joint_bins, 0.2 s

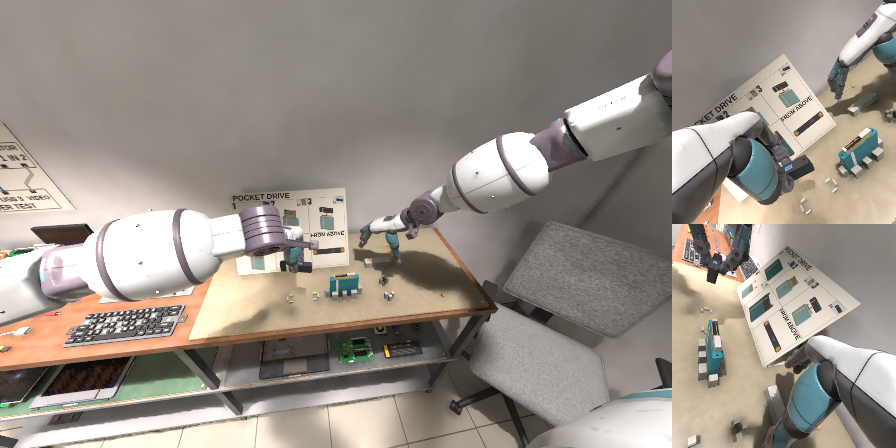R joints -42 133 16 106 113 -5 -7, 662 -322 115, 0 0 -100, 80 60 0, 119, tips 21 -14 152, 30 130 154, 6 130 154. L joints 91 36 -89 120 43 -76 72, 617 -26 181, 2 -1 -100, -96 28 -2, 10, tips 21 -41 153, 31 -70 155, 7 -72 154. Torso joints 543. Camera 146 -22 675, 77 -21 -61, -26 -97 0

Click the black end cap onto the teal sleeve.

128 128 128 128 128 128 128 255 128 128 128 128 128 128 128 128 128 127 102 127 120 121 108 148 0 128 128 128 128 128 128 128 128 128 128
